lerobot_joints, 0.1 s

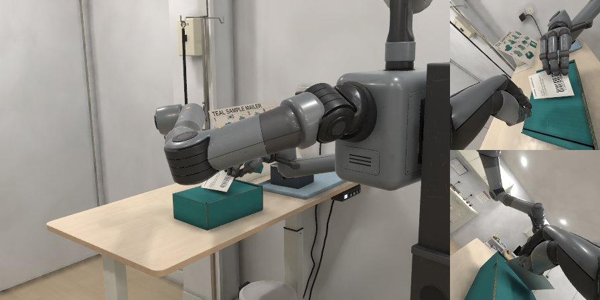R joints 37 33 -53 84 -35 42 71, 515 108 1015, 11 78 -61, -12 62 77, 0, tips 17 43 122, 24 55 124, 6 55 125, -13 54 120. L joints 31 71 -29 113 86 -54 -11, 583 217 1024, 7 -10 -99, -64 76 -12, 0, tips 16 -41 123, 24 -52 124, 6 -51 124, -13 -52 121. Torso joints 702. Base. Camera -587 1022 1392, 76 -61 -21, -63 -78 -3
{"right_j1.pos": 36.5, "right_j2.pos": 33.2, "right_j3.pos": -52.7, "right_j4.pos": 83.5, "right_j5.pos": -34.8, "right_j6.pos": 42.3, "right_j7.pos": 71.4, "right_grip.pos": 0, "right_thumb_x.pos": 16.7, "right_thumb_y.pos": 42.8, "right_thumb_z.pos": 122.4, "right_index_x.pos": 24.2, "right_index_y.pos": 55.4, "right_index_z.pos": 124.1, "right_middle_x.pos": 5.6, "right_middle_y.pos": 55.1, "right_middle_z.pos": 124.5, "right_ring_x.pos": -13.2, "right_ring_y.pos": 53.8, "right_ring_z.pos": 120.3, "left_j1.pos": 31.4, "left_j2.pos": 70.9, "left_j3.pos": -29.1, "left_j4.pos": 113.4, "left_j5.pos": 85.5, "left_j6.pos": -54.1, "left_j7.pos": -10.7, "left_grip.pos": 0, "left_thumb_x.pos": 16.4, "left_thumb_y.pos": -40.5, "left_thumb_z.pos": 123.0, "left_index_x.pos": 23.9, "left_index_y.pos": -51.6, "left_index_z.pos": 124.4, "left_middle_x.pos": 5.6, "left_middle_y.pos": -50.5, "left_middle_z.pos": 124.4, "left_ring_x.pos": -13.0, "left_ring_y.pos": -51.8, "left_ring_z.pos": 121.3, "t1.pos": 701.6, "forward.pos": 0.0, "left.pos": 0.0, "turn_left.pos": 0.0}

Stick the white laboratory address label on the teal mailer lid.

{"right_j1.pos": 35.3, "right_j2.pos": 33.1, "right_j3.pos": -52.7, "right_j4.pos": 82.4, "right_j5.pos": -34.6, "right_j6.pos": 43.5, "right_j7.pos": 69.7, "right_grip.pos": 0, "right_thumb_x.pos": 17.9, "right_thumb_y.pos": 52.7, "right_thumb_z.pos": 118.3, "right_index_x.pos": 23.3, "right_index_y.pos": 46.9, "right_index_z.pos": 120.9, "right_middle_x.pos": 5.6, "right_middle_y.pos": 53.2, "right_middle_z.pos": 123.8, "right_ring_x.pos": -13.3, "right_ring_y.pos": 52.6, "right_ring_z.pos": 119.9, "left_j1.pos": 35.0, "left_j2.pos": 66.6, "left_j3.pos": -33.4, "left_j4.pos": 114.1, "left_j5.pos": 79.1, "left_j6.pos": -54.3, "left_j7.pos": -4.6, "left_grip.pos": 0, "left_thumb_x.pos": 16.8, "left_thumb_y.pos": -41.9, "left_thumb_z.pos": 122.1, "left_index_x.pos": 23.8, "left_index_y.pos": -49.9, "left_index_z.pos": 124.4, "left_middle_x.pos": 5.6, "left_middle_y.pos": -50.1, "left_middle_z.pos": 123.7, "left_ring_x.pos": -12.6, "left_ring_y.pos": -52.5, "left_ring_z.pos": 121.3, "t1.pos": 701.6, "forward.pos": 0.0, "left.pos": 0.0, "turn_left.pos": 0.0}
